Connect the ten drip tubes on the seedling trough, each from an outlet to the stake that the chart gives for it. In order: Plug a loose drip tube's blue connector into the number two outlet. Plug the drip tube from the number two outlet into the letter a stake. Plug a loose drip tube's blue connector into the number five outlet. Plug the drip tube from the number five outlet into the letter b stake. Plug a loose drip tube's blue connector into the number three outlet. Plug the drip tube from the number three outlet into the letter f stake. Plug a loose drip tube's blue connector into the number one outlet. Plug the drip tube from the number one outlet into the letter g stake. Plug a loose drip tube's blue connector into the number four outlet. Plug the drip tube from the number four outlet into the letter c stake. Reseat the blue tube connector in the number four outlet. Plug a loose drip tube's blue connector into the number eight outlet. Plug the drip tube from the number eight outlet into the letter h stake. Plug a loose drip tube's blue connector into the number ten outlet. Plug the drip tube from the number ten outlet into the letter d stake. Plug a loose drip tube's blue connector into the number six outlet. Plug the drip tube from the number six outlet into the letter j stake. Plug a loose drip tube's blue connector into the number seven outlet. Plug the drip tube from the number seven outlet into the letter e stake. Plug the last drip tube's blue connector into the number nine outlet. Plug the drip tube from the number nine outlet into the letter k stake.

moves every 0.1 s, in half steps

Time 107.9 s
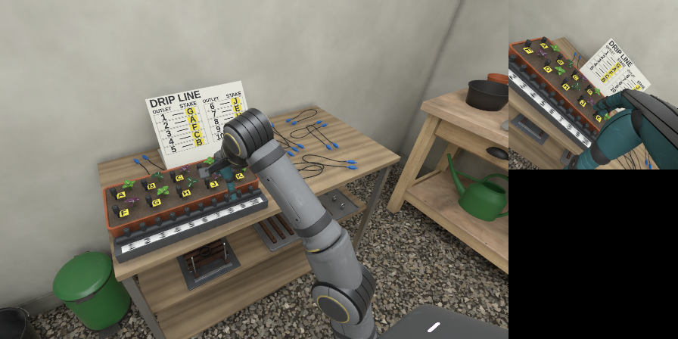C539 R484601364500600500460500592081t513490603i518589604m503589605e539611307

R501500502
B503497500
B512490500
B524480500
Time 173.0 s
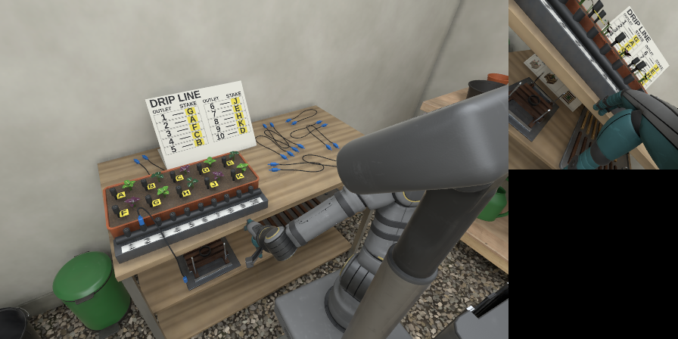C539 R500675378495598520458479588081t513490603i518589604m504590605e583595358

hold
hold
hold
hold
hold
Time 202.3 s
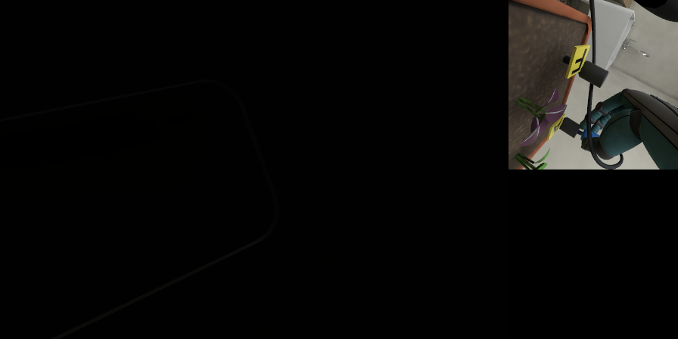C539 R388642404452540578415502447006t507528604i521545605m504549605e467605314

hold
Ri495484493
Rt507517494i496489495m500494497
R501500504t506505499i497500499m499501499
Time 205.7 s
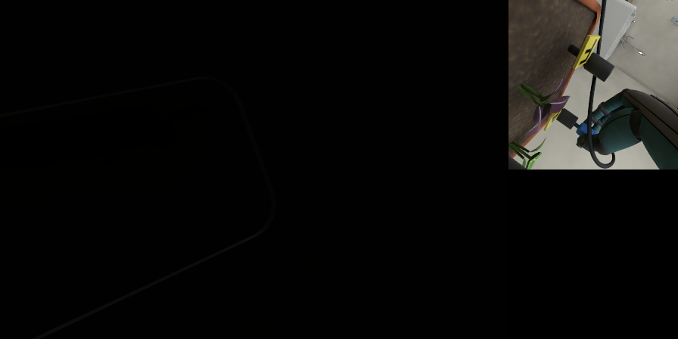C539 R388640405450528582415500448010t513527605i518550606m503550606e466605312

Rt502518494i499489496m500495498
Rt503528488i499483492m500492496
Rt503530487i498481492m500491496
hold
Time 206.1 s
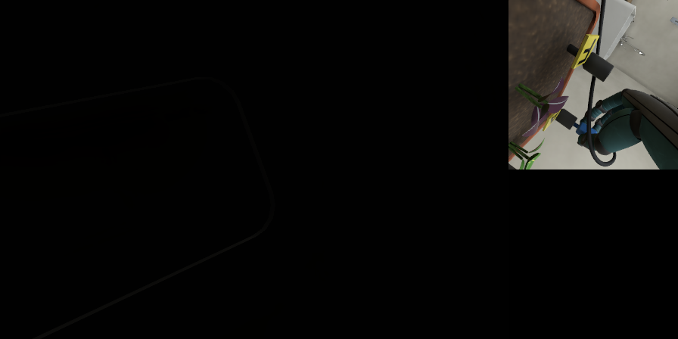C539 R388639405449528582415500448007t513529605i524548605m503550605e466605312

Ri494483493
Rm501490496
hold
hold
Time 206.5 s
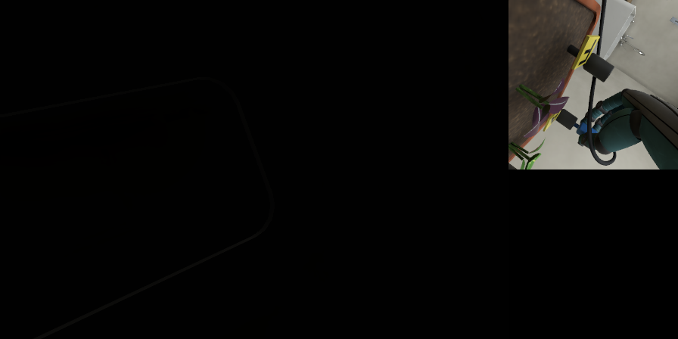C539 R388640405450528582415499448007t512530605i522549606m503550606e466605312

Rt504529486i495481491
hold
hold
R502500501
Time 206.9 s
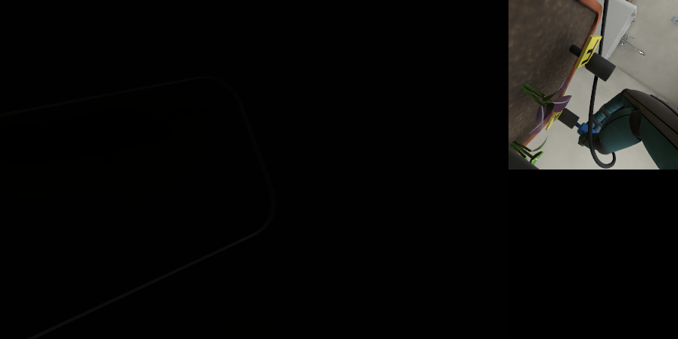C539 R388640405450528582415500448007t512530605i514549606m503549605e467605312

R500502500
R500504500
R500506500
R500508500
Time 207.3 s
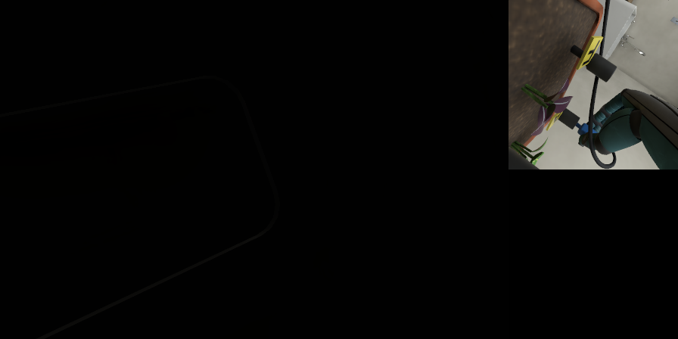C539 R388640405450528582415500448007t512530605i514549605m503549605e467605313

R500510500
R500510500e503500503
R500512500
R500512500
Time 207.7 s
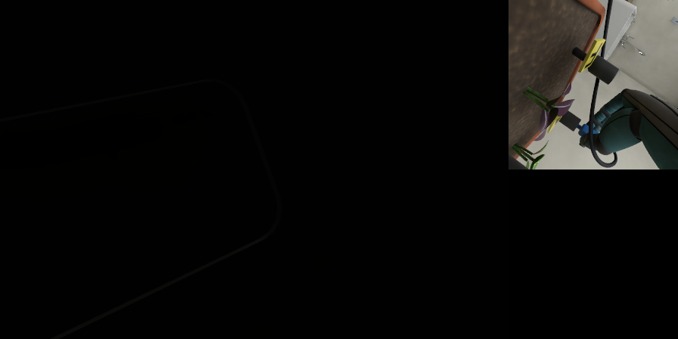C539 R388641405450527582415500448007t510530605i513549605m503550606e467605313

R500512500500500500500
R500514500
R501516502
R502516501
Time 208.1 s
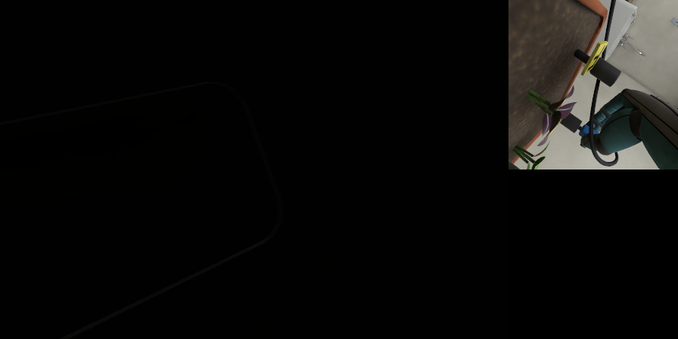C539 R388641405449527582415499448007t509530605i513549605m503550606e467606313

R502516501
hold
hold
hold
R501508502
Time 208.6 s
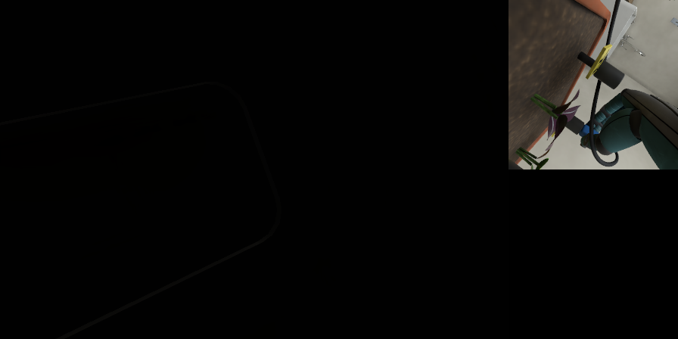C539 R388642405449527582415499448007t509530605i513549605m503550606e467606313

hold
hold
hold
R501504502
R501500502
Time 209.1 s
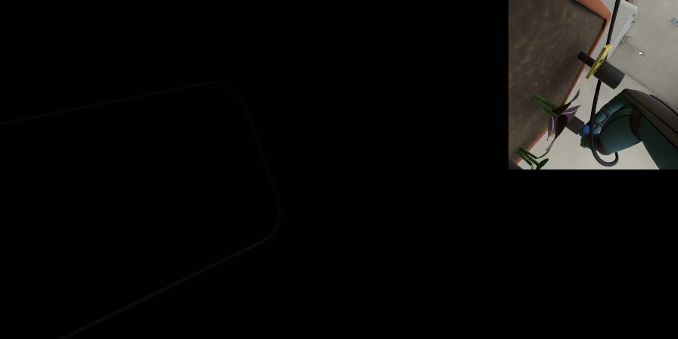C539 R388642405449527582415499448007t509530605i513549605m503550606e467606313

R501496502
R501494502
R501494502
hold
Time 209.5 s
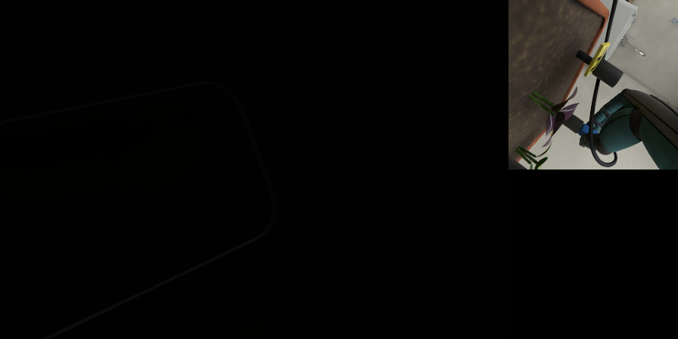C539 R388642405450528582415500448007t510530605i513549605m503550606e467606313

hold
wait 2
R500494500
R500492500
hold
